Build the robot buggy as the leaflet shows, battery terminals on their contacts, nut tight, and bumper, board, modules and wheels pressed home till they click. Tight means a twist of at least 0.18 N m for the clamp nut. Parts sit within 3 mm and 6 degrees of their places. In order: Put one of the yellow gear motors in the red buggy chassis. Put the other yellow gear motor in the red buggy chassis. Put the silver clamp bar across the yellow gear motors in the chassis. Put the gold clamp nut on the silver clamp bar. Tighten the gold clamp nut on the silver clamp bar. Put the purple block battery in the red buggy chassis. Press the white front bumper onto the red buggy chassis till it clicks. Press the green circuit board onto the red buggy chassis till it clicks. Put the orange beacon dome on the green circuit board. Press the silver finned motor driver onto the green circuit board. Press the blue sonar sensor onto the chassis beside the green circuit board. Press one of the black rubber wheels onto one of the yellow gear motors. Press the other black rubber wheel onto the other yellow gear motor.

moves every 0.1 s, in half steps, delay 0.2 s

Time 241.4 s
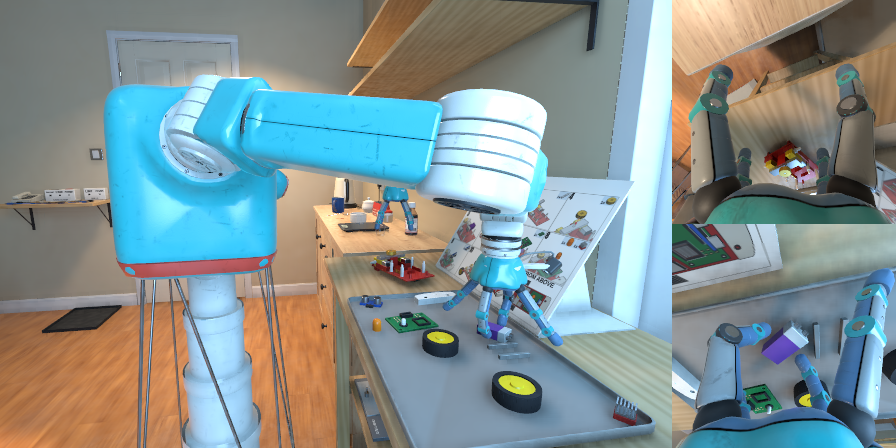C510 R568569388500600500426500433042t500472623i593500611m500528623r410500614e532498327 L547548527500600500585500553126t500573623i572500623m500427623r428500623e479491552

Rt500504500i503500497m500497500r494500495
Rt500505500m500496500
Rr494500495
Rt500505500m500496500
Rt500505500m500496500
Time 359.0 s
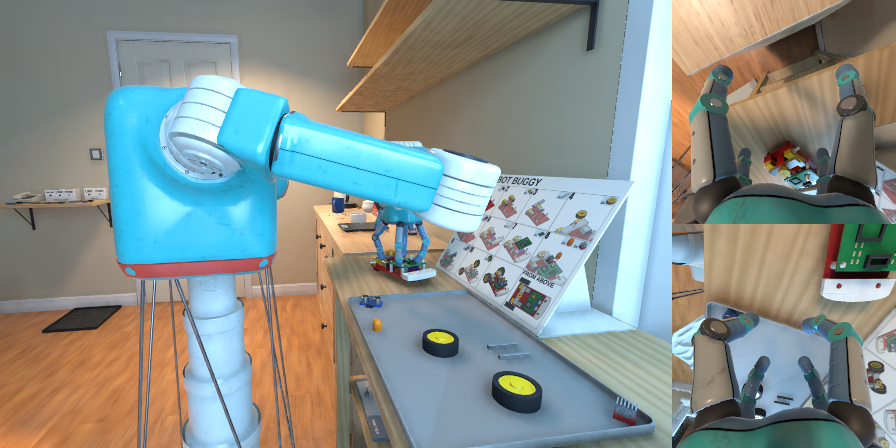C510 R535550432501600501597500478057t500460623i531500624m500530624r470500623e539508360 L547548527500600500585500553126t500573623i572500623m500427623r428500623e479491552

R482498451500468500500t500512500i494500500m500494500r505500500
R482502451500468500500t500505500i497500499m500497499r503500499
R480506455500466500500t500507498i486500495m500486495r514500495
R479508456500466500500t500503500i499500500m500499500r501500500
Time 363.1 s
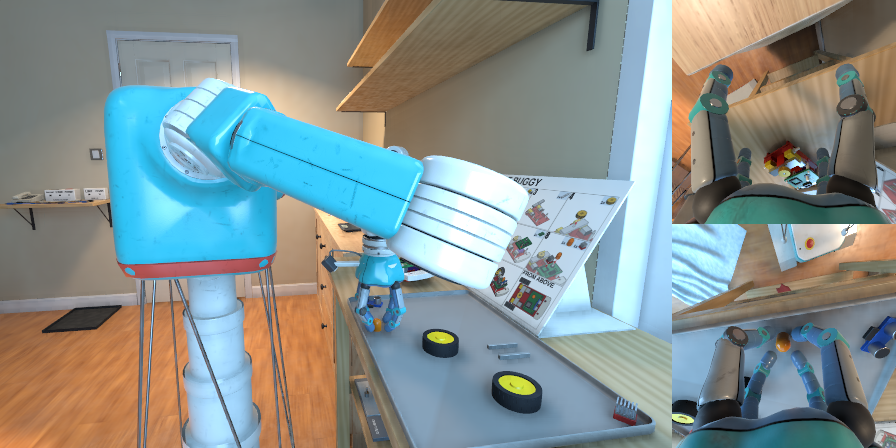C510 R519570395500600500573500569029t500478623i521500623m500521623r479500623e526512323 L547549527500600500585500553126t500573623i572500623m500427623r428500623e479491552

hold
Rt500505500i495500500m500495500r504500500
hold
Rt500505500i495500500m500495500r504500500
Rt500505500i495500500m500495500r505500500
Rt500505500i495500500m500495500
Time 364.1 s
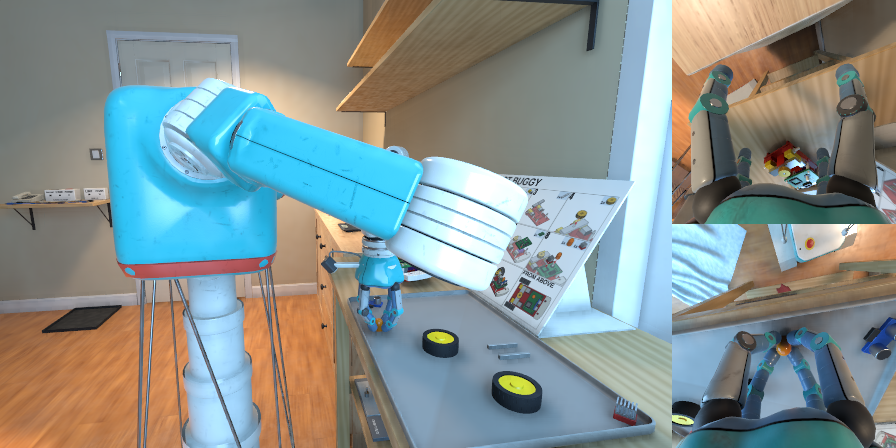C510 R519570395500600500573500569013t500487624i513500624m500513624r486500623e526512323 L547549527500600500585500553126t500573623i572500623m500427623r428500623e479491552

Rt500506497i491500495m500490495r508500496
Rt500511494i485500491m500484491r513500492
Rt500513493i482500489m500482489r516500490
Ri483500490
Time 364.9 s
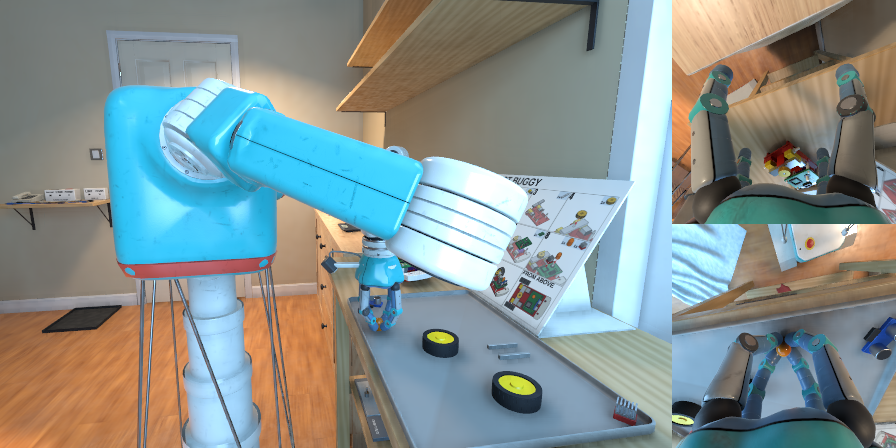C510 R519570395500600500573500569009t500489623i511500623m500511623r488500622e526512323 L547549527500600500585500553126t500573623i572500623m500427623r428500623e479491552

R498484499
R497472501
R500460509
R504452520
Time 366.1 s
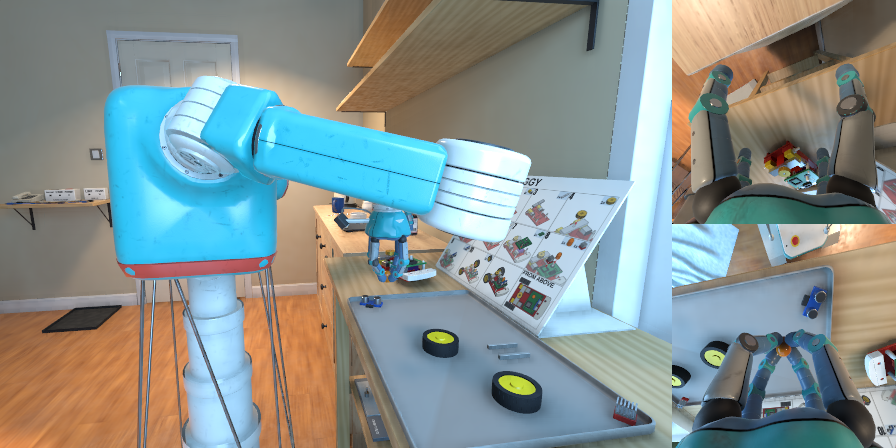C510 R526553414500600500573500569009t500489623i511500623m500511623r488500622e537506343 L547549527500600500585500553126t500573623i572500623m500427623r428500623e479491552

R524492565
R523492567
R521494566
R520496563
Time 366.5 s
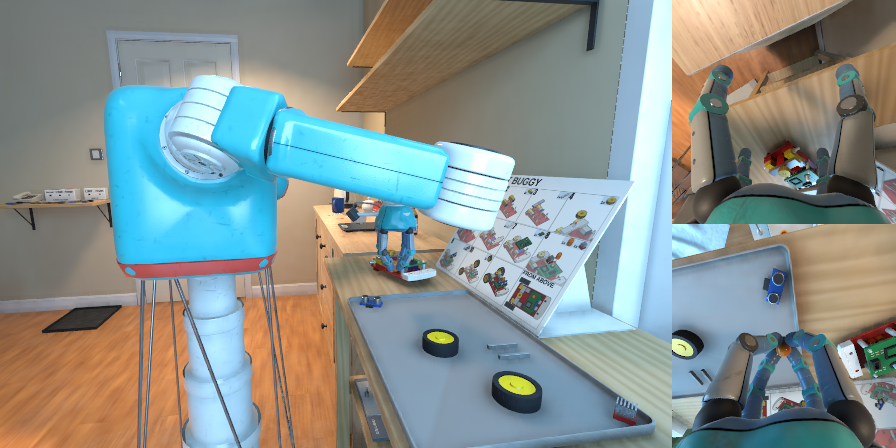C510 R532552429500600500573500569009t500489623i511500623m500511623r488500622e539506358 L547548527500600500585500553126t500573623i572500623m500427623r428500623e479491552

R521494566
R523494567
R523494567
R524492565
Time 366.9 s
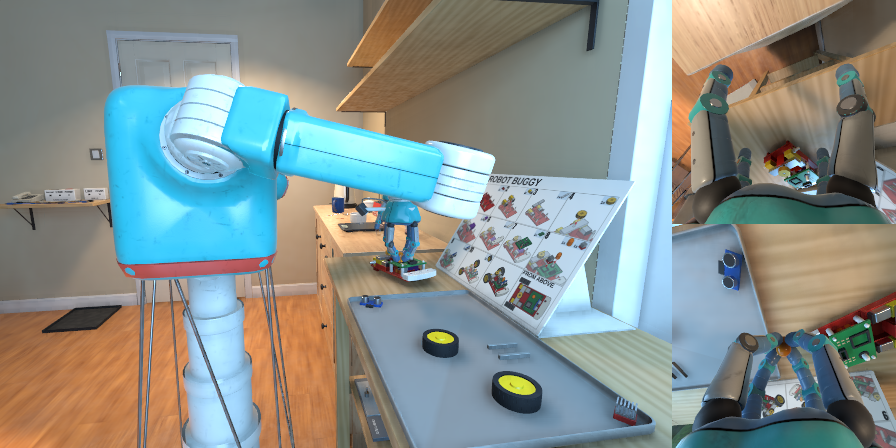C510 R537551444499600500573500569009t500489623i511500623m500511623r488500622e539505372 L547548527500600500585500553126t500573623i572500623m500427623r428500623e479491552

R524492565
R522494564
R521498562
R522504560
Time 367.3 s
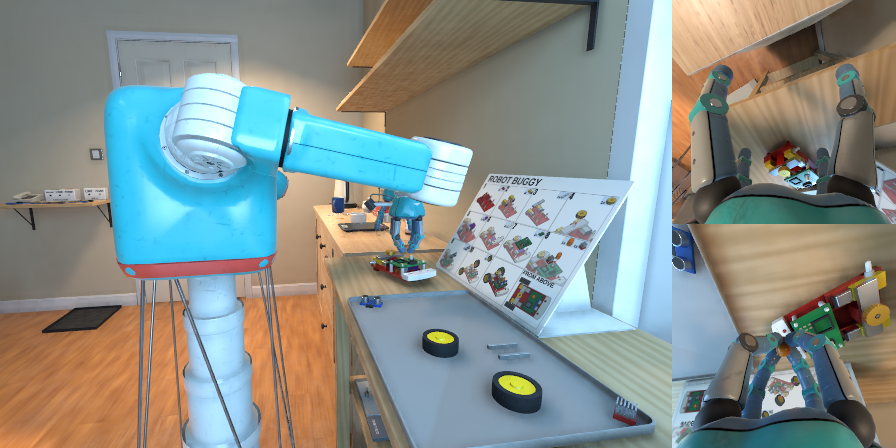C510 R543550458499600500573500569009t500489623i511500623m500511623r488500622e537502386 L547548527500600500585500553126t500573623i572500623m500427623r428500623e479491552

R519510552
R515514543
R510512529
R506508519
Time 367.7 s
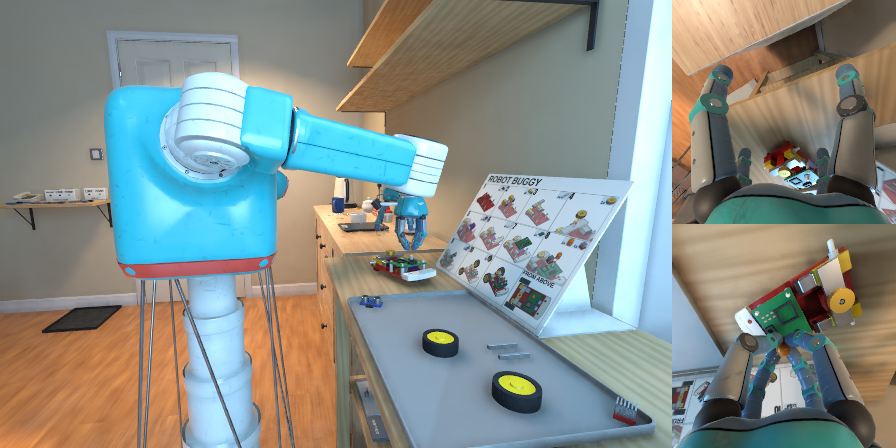C510 R548553470499600500573500569009t500489623i511500623m500511623r488500622e531500399 L547548527500600500585500553126t500573623i572500623m500427623r428500623e479491552

hold
R499498502
hold
hold
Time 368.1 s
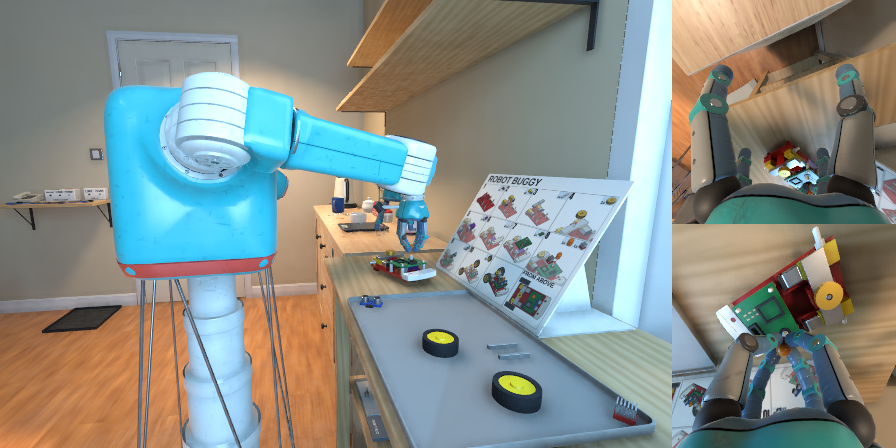C510 R549554472500600500573500569009t500489623i511500623m500511623r488500622e530500403 L547548527500600500585500553126t500573623i572500623m500427623r428500623e479491552

hold
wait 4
R498498499
R500500500
R500504500
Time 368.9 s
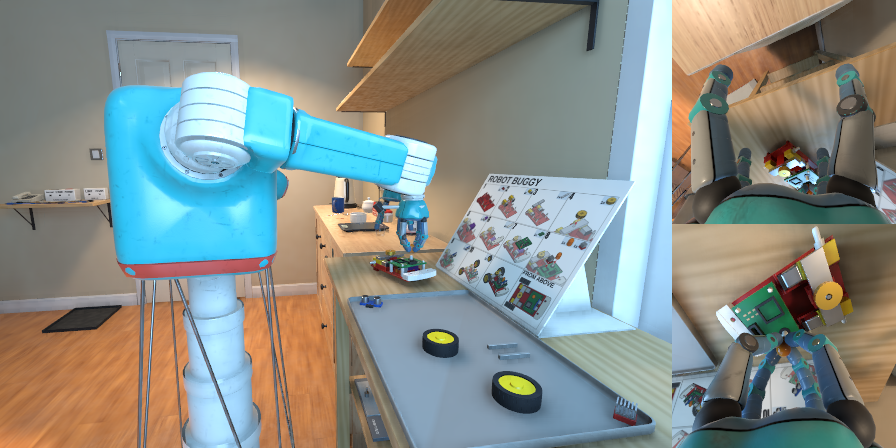C510 R549554472500600500573500569009t500489623i511500623m500511623r488500622e530500403 L547548527500600500585500553126t500573623i572500623m500427623r428500623e479491552

R497504501
R497504501
R499504502
hold
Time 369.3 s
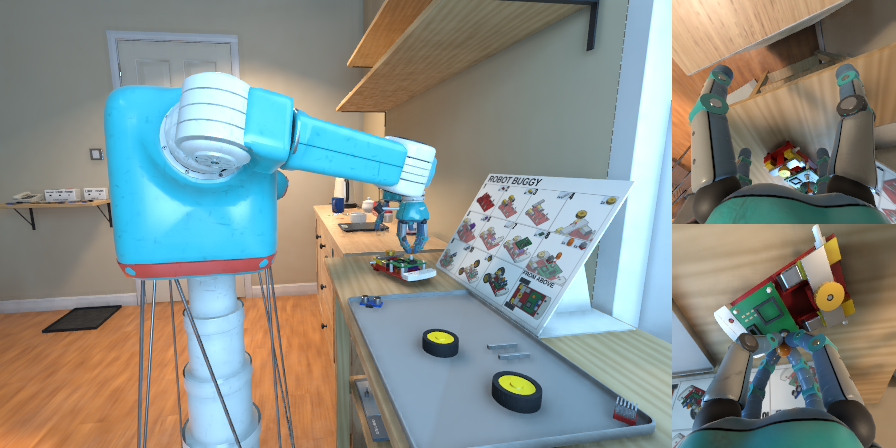C510 R549556473500600500573500569009t500489623i511500623m500511623r488500622e529501403 L547548527500600500585500553126t500573623i572500623m500427623r428500623e479491552

R500500500t500512493i483499489r514499492
hold
hold
hold
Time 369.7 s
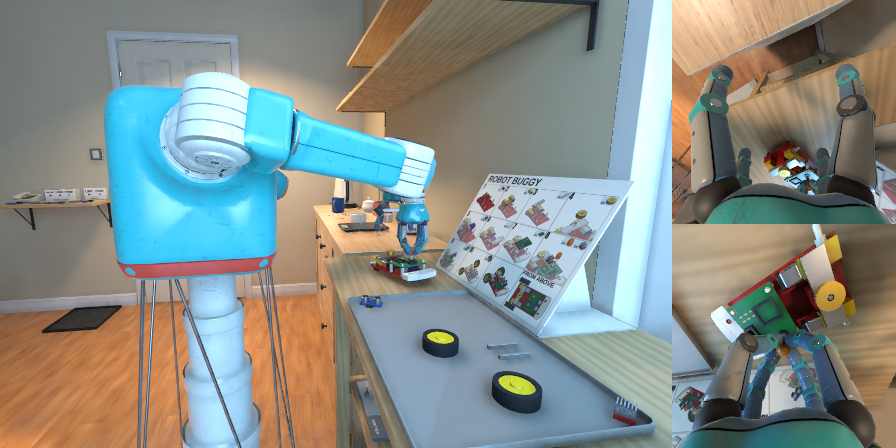C510 R549557473500600500573500569009t500489623i511500623m500511623r488500622e529501403 L547548527500600500585500553126t500573623i572500623m500427623r428500623e479491552

hold
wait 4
R497498501
hold
R496500500
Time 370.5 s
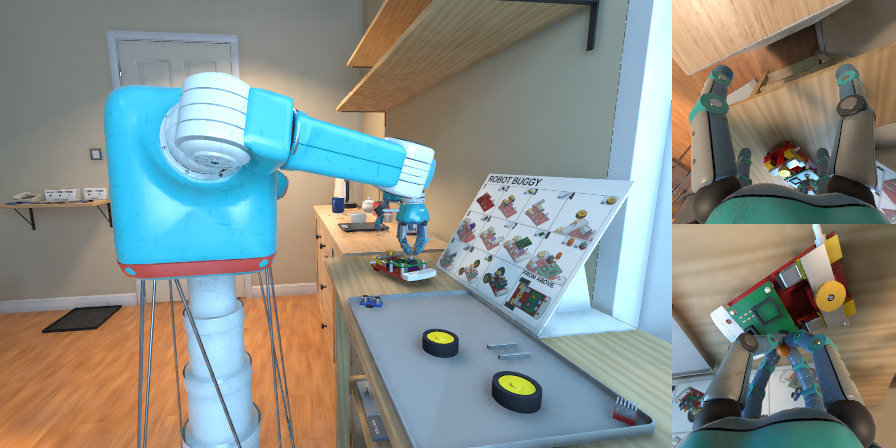C510 R549557473500600500573500569009t500489623i511500623m500511623r488500622e529501403 L547548527500600500585500553126t500573623i572500623m500427623r428500623e479491552

R496500498
R499500497
R499500497
R498500499
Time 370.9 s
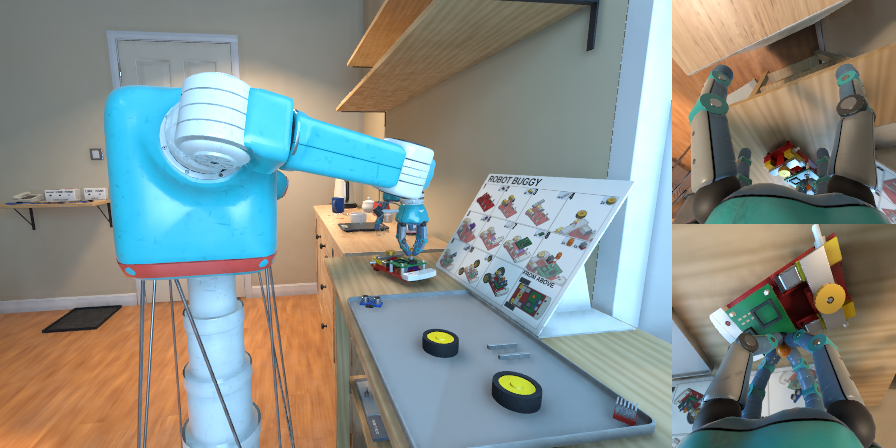C510 R549557473500600500573500569009t500489623i511500623m500511623r488500622e529502403 L547548527500600500585500553126t500573623i572500623m500427623r428500623e479491552

R497500501
R497500501
R498500499
R498500499i484499490r515499492
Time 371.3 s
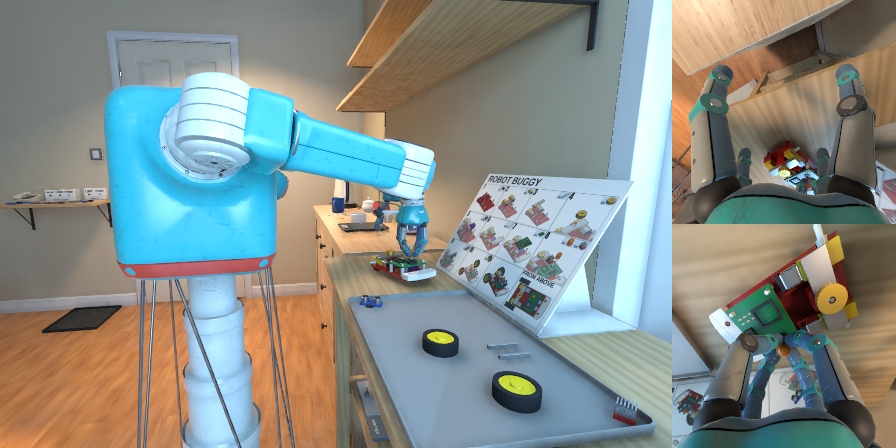C510 R549558473500600500573500569009t500489623i511500623m500511623r488500622e529502403 L547548527500600500585500553126t500573623i572500623m500427623r428500623e479491552

hold
R498498499
hold
R498498499
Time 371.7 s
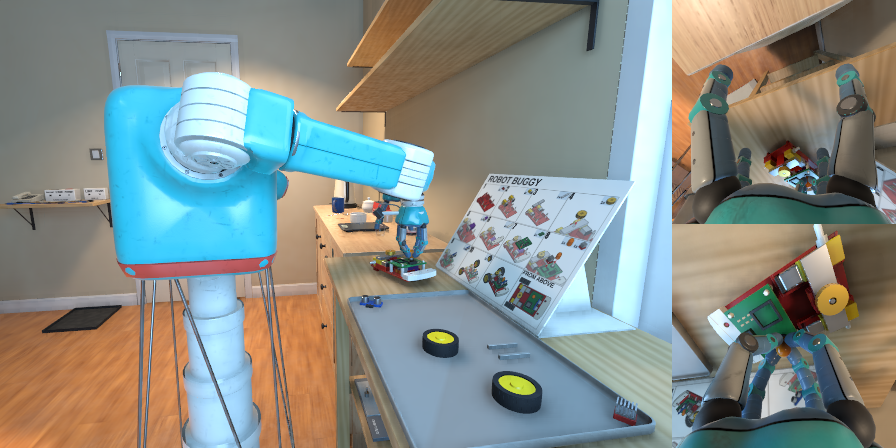C510 R549559473500600500573500569009t500489623i511500623m500511623r488500622e529502403 L547548527500600500585500553126t500573623i572500623m500427623r428500623e479491552

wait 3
Rt500518489i475499483m500475484r523499485
Rt500525481i466499471m500466472r533499473
R498498499t500526480i466499470m500466471r533499472
R498500499m500466471
Rt500525481
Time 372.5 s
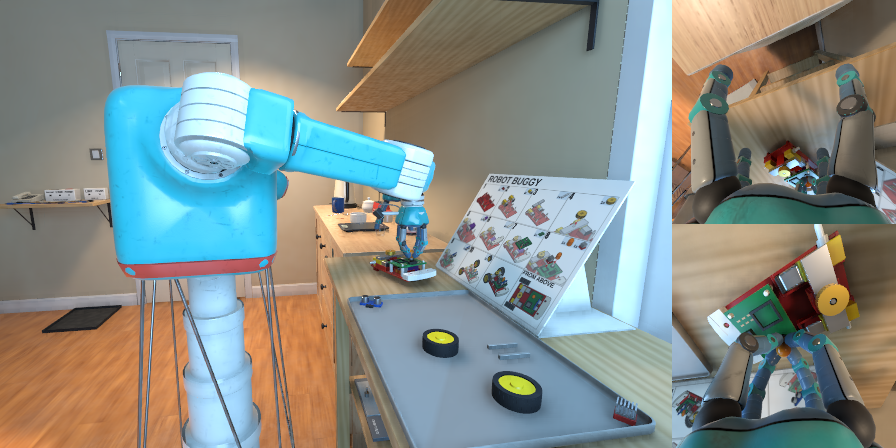C510 R549559473500600500573500569008t500490622i510500622m500511623r489500622e529503403 L547548527500600500585500553126t500573623i572500623m500427623r428500623e479491552

R497500501
R497502501
R498502499
R498502499
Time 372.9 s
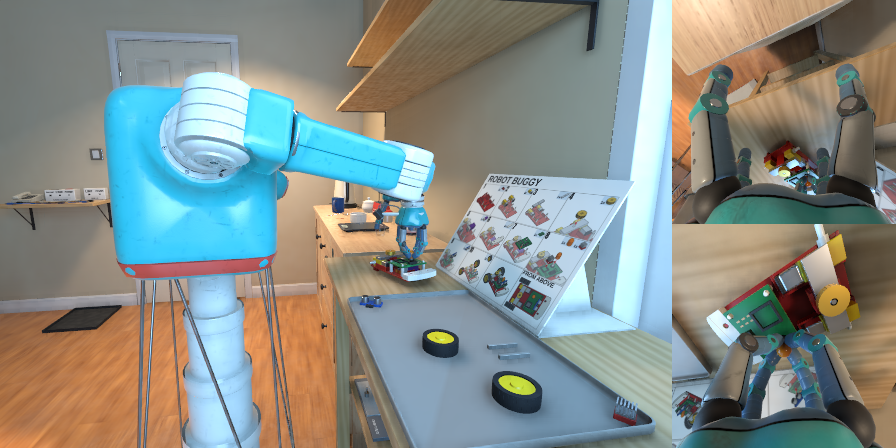C510 R549559473500600500573500569008t500490622i510500622m500511623r489500622e529503403 L547548527500600500585500553126t500573623i572500623m500427623r428500623e479491552

R498502499
R498502499
R498504499
hold
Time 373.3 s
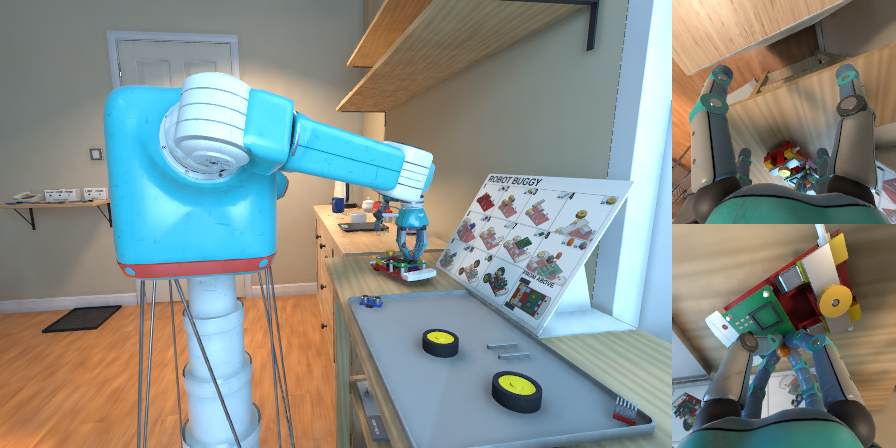C510 R549560473500600501573500569008t500490622i510500622m500511623r489500622e528503403 L547548527500600500585500553126t500573623i572500623m500427623r428500623e479491552

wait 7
R498504499
hold
R497506501
R497508501
hold
R498510499
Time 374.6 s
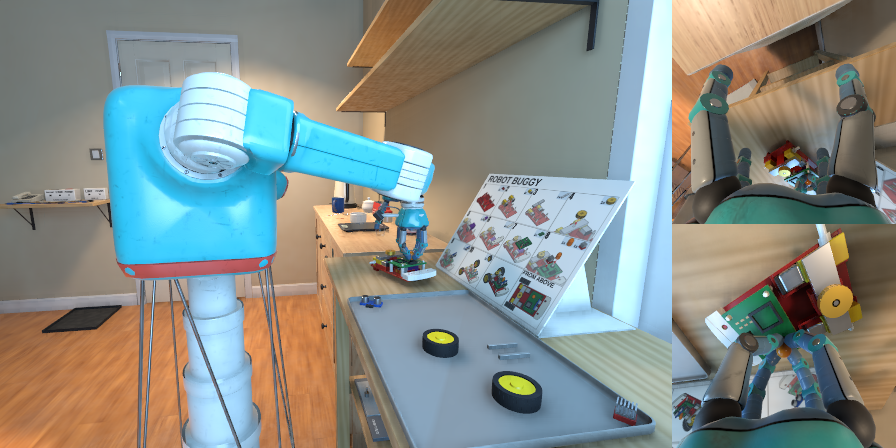C510 R549560473500600501573500569008t500490622i510500622m500511622r489500622e528503404 L547548527500600500585500553126t500573623i572500623m500427623r428500623e479491552

hold
hold
R497510501
hold
Ri467500472r533500473
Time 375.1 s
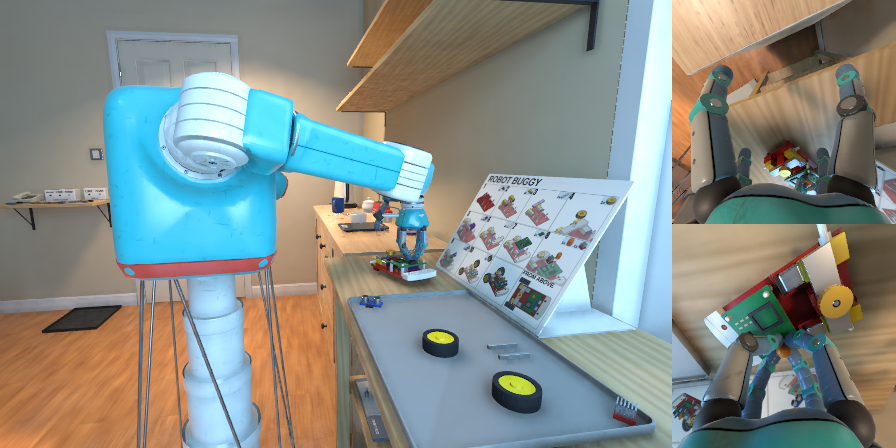C510 R549560473500600501573499569008t500490622i510500622m500511622r489500622e528503404 L547548527500600500585500553126t500573623i572500623m500427623r428500623e479491552

R496510500
hold
hold
hold
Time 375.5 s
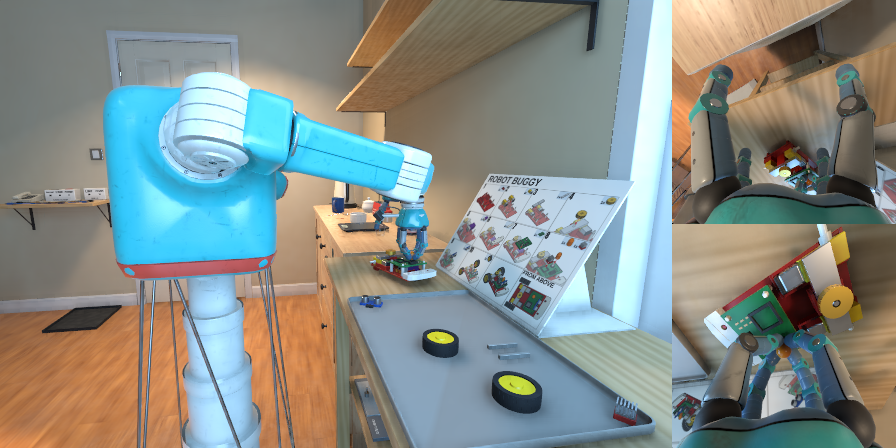C510 R549560473500600501573499569008t500490622i510500622m500511622r489500622e528503404 L547548527500600500585500553126t500573623i572500623m500427623r428500623e479491552

hold
R497508501
R497506501
R496504498
R496502498
R498500499
R498498499
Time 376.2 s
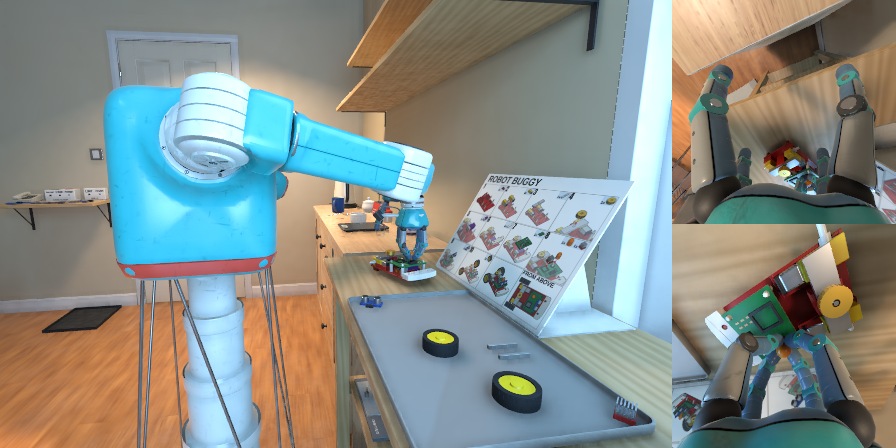C510 R549560473500600501573500569008t500490622i510500622m500511623r489500622e528503403 L547549527500600500585500553126t500573623i572500623m500427623r428500623e479491552

R498496499m500465470
R498494499e502490501
R500492500
R500490500
hold
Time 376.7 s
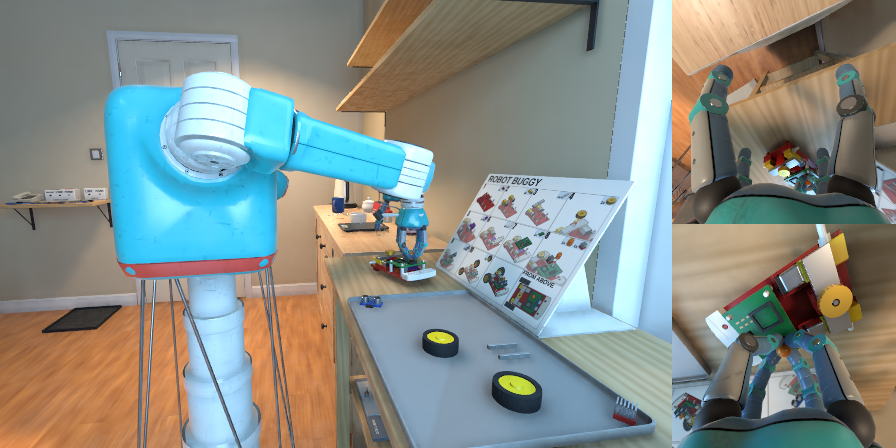C510 R549560473500600500573500569008t500490622i510500622m500511623r489500622e529502403 L547548527500600500585500553126t500573623i572500623m500427623r428500623e479491552

R498492499
R498492499
hold
hold
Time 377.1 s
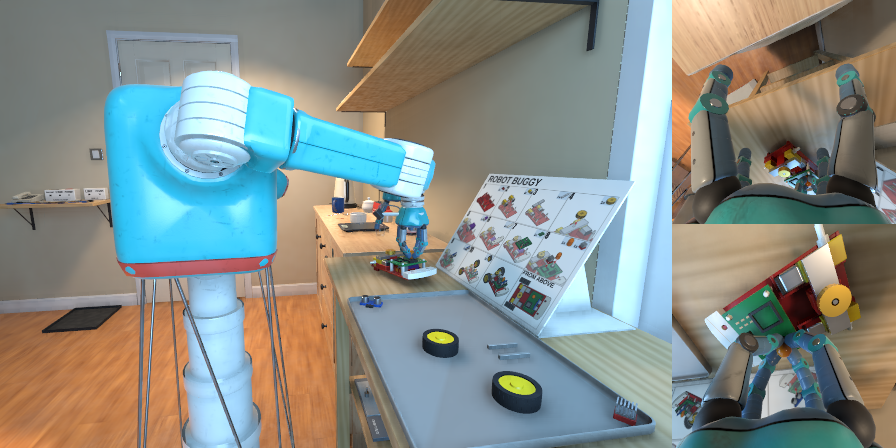C510 R549559473500600500573500569008t500490622i510500622m500511623r489500622e529502403 L547548527500600500585500553126t500573623i572500623m500427623r428500623e479491552

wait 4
R498498499
R498500499
R498500499
R498500499
hold
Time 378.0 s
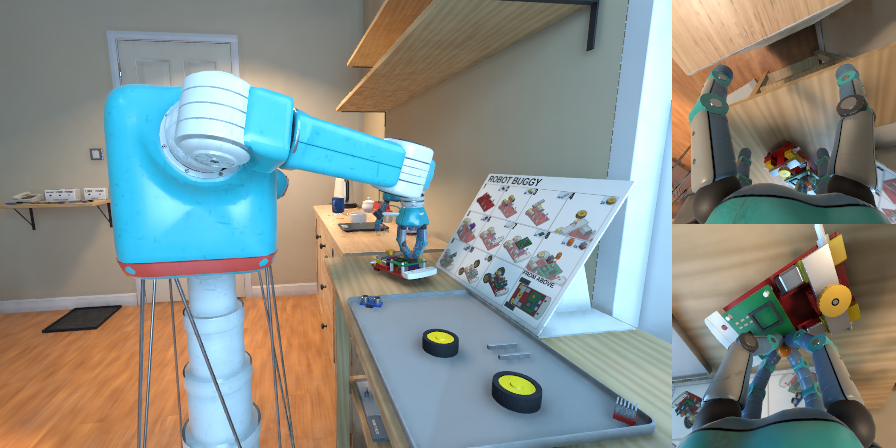C510 R549559473500600500573500569008t500490622i510500622m500511623r489500622e529502403 L547548527500600500585500553126t500573623i572500623m500427623r428500623e479491552

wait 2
Rt500513492i481500488m500480488r519500489
Rt500499500i499500500m500499500r501500500
Rt500499500i501500500m500501500r499500500
Rt500498500i502500500m500502500r498500500
Rt500497499i503500499m500503499r497500499
Rt500493499i508500499m500508499r493500499
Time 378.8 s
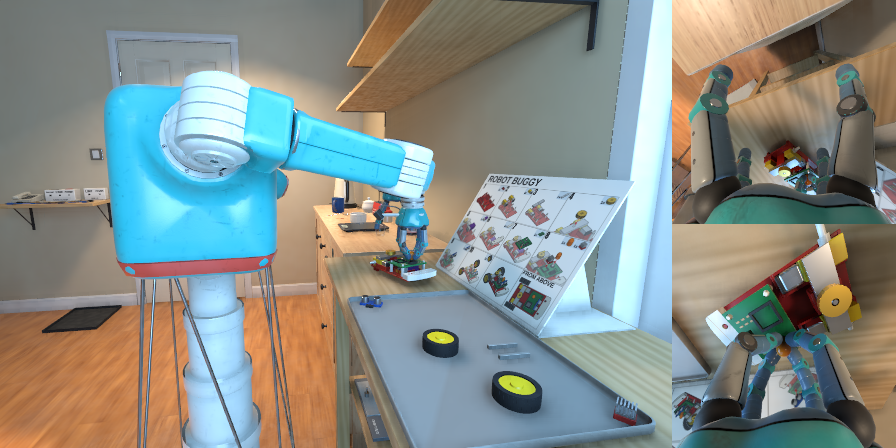C510 R549560473500600500573500569013t500487623i513500623m500513623r486500623e529502403 L547548527500600500585500553126t500573623i572500623m500427623r428500623e479491552

Rt500492500i509500500m500509500r491500500
Rt500494501i507500501m500506501r494500501
hold
hold
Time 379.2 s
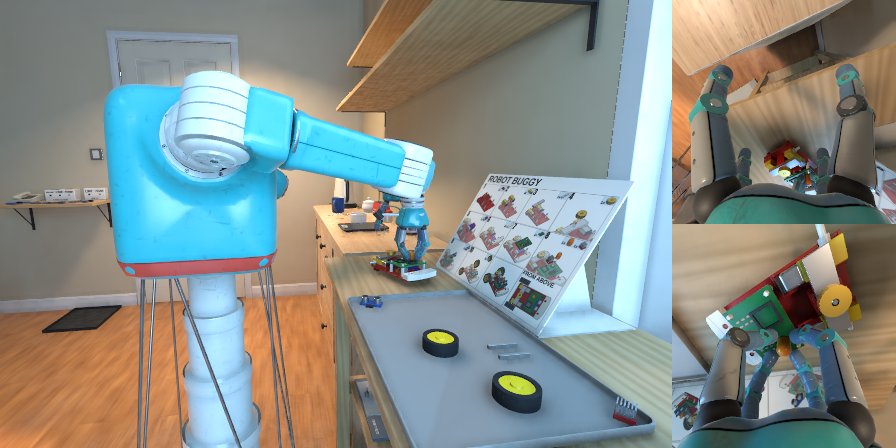C510 R549560473500600500573500569028t500480622i520500623m500521623r479500622e529502403 L547548527500600500585500553126t500573623i572500623m500427623r428500623e479491552

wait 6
R498494499
R498490499
R498484499
R497480501
R497476501
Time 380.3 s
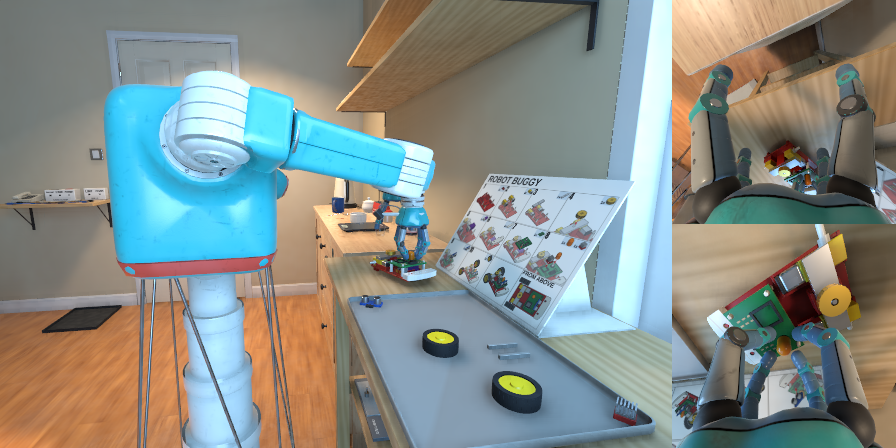C510 R549559473500600500573500569029t500479623i521500623m500521624r478500623e529501403 L547548527500600500585500553126t500573623i572500623m500427623r428500623e479491552

R498474499
R499476497
R499482497
R498486499
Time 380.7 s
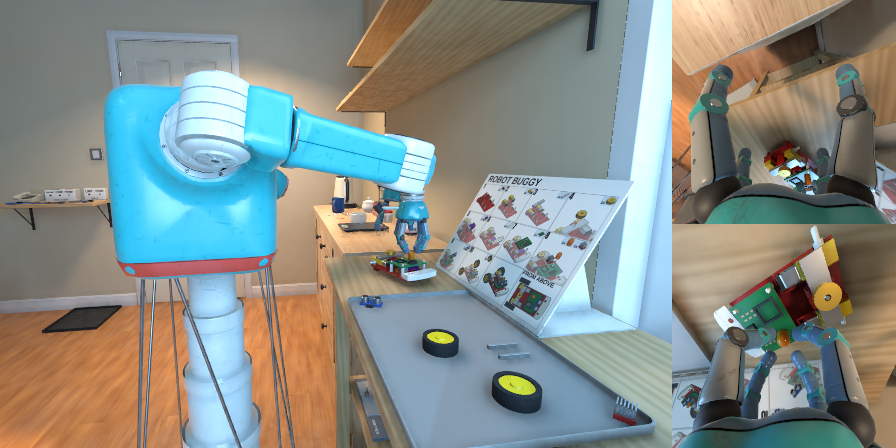C510 R549554473500600500573500569029t500479623i521500623m500521624r478500623e530499403 L547548527500600500585500553126t500573623i572500623m500427623r428500623e479491552

R498490499
R498494499
R498496499
hold
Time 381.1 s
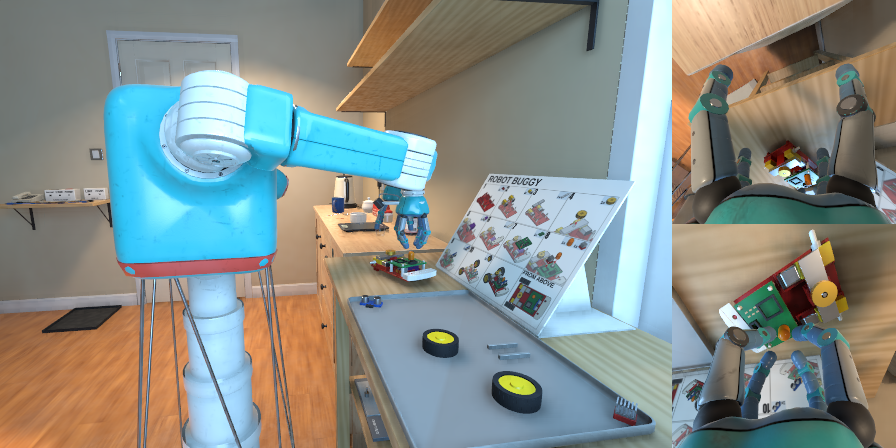C510 R549552473500600500573500569029t500479623i521500623m500521624r478500623e530498403 L547548527500600500585500553126t500573623i572500623m500427623r428500623e479491552

hold
R496494485
R495488469
R495484451
R492482438
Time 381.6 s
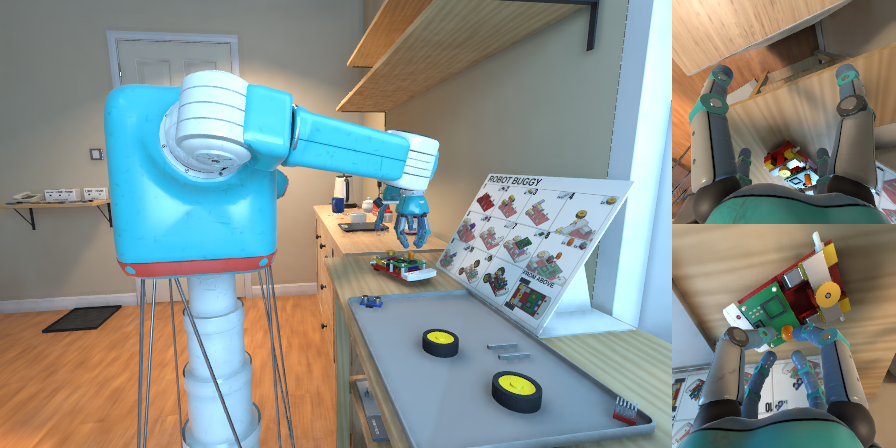C510 R549551470500600500573500569029t500479623i521500623m500521624r478500623e532499399 L547548527500600500585500553126t500573623i572500623m500427623r428500623e479491552

R492478425
R492478416
R496482413e524498414
R500488413
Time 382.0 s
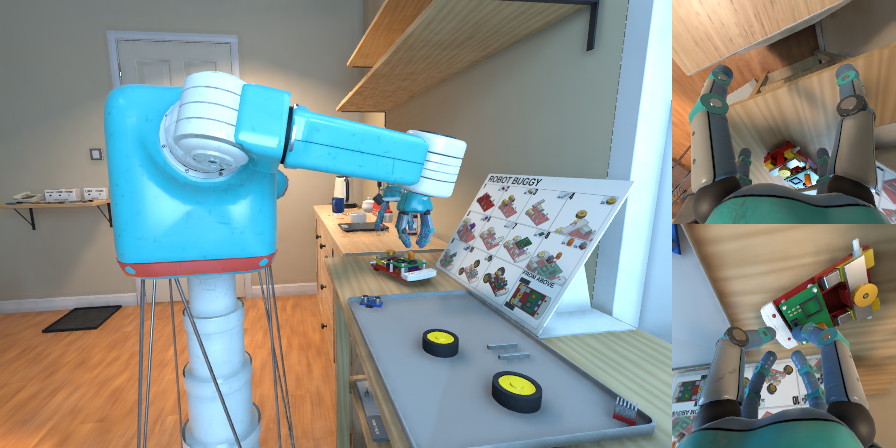C510 R547547454500600501573499569029t500479623i521500623m500521624r478500623e538500382 L547548527500600500585500553126t500573623i572500623m500427623r428500623e479491552

R507494412
R509500413
R511500414
R514498413
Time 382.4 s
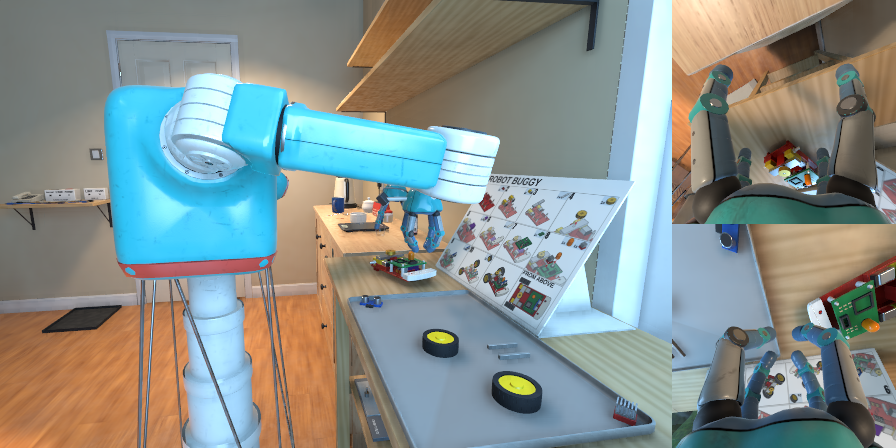C510 R548546435500600501573499569029t500479623i521500623m500521624r478500623e541500363 L547548527500600500585500553126t500573623i572500623m500427623r428500623e479491552

R512496412
R509496413
R510498416
R510496416
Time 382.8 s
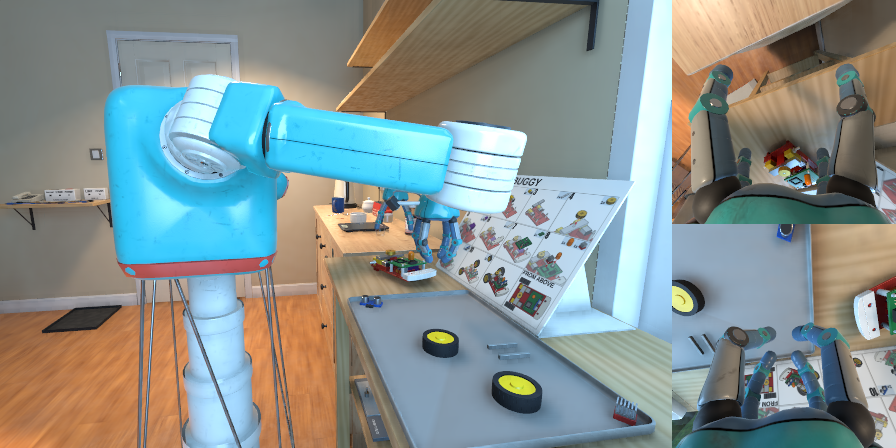C510 R550546415500600501573499569029t500479623i521500623m500521624r478500623e538500344 L547548527500600500585500553126t500573623i572500623m500427623r428500623e479491552

R511496414
R512496412
R512498412
R516498417e465476434
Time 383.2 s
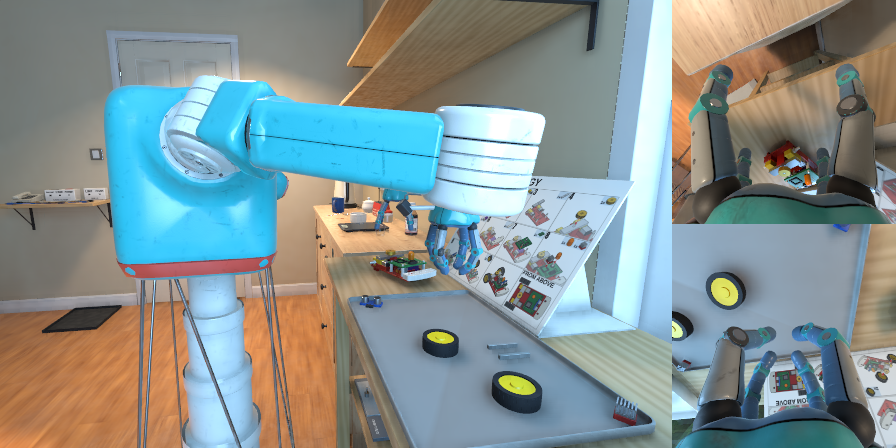C510 R553546396500600501573500569029t500479623i521500623m500521624r478500623e532498327 L547548527500600500585500553126t500573623i572500623m500427623r428500623e479491552

R527504422500498500500
R539508425
R545512426500498500500
R548512425
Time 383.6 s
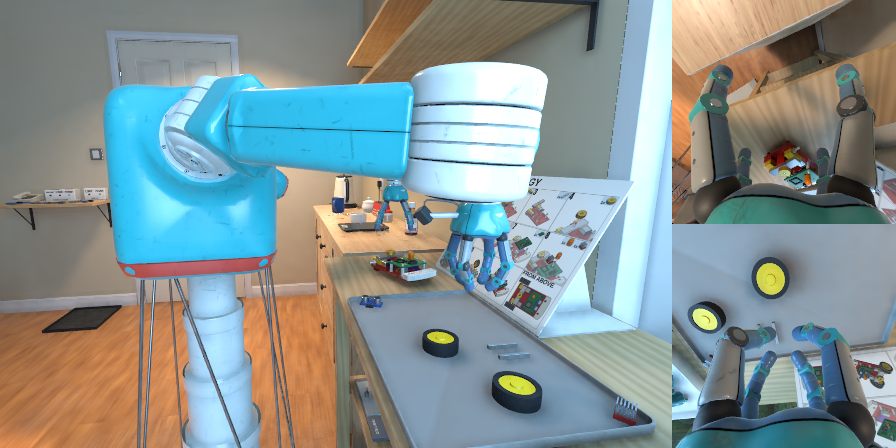C510 R559547378500600501572500569029t500479623i521500623m500521624r478500623e524494314 L547549527500600500585500553126t500573623i572500623m500427623r428500623e479491552

R546512424498496499500
R545512426
R545510426500498500500
R544508428500498500500
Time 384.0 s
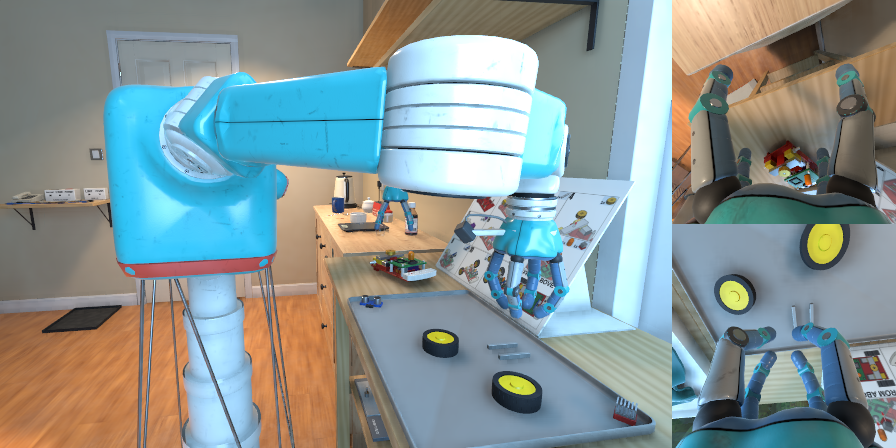C510 R569551362500600500570500571029t500479623i521500623m500521624r478500623e520493309 L547549527500600500585500553126t500573623i572500623m500427623r428500623e479491552

R542508427
R541510429500498500500
R536522444
R530534466
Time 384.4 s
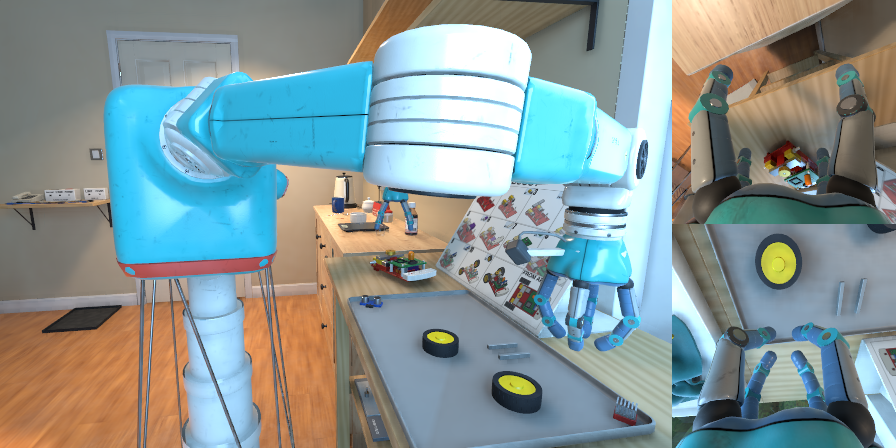C510 R578554346499600501569500572029t500479623i521500623m500521624r478500623e518493307 L547549527500600500585500553126t500573623i572500623m500427623r428500623e479491552

R519530478
R511518487
R504506493
hold
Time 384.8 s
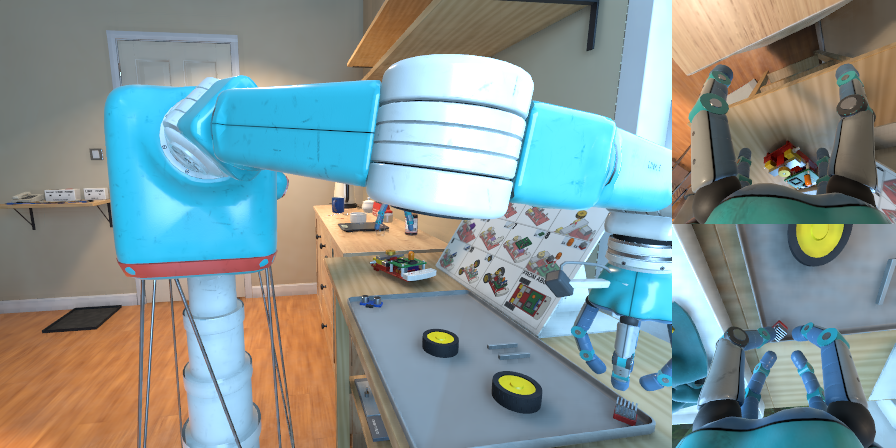C510 R583560340499600501569500572029t500479623i521500623m500521624r478500623e519496308 L547549527500600500585500553126t500573623i572500623m500427623r428500623e479491552

hold
hold
hold
hold
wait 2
